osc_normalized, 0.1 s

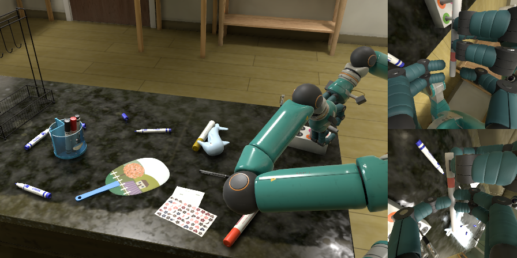R 504 6 627, 1 71 -71, 0 71 71, 3, tips 0 -10 129, 12 9 130, -12 10 130. L 451 1 629, 0 -71 -71, 0 -71 71, 22, tips 0 20 129, 12 -18 130, -12 -19 130. Base. Camera -35 905 1277, 65 -51 -57, -62 -79 0

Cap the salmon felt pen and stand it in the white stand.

[0.000, 0.000, 0.000, 0.000, 0.000, 0.000, 1.00, 0.000, 0.000, 0.000, 0.000, 0.000, 0.000, 0.000, 0.000, 0.000, -0.007, 0.084, 0.032, 0.021, 0.071, 0.074, 0.70, 0.000, 0.000, 0.000, 0.000, 0.000, 0.000, 0.000, 0.000, 0.000, 0.000, 0.000, 0.000]
